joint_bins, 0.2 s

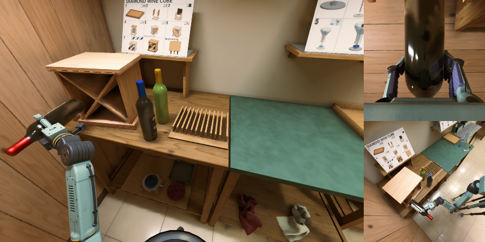R joints -81 38 49 117 12 -61 -124, 708 475 156, 63 78 -1, -1 0 -100, 72. Torso joints 618. Base. Camera 242 -9 509, 77 -9 -63, -11 -99 0

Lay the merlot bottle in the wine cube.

132 129 127 126 131 129 125 134 128 128 128 128
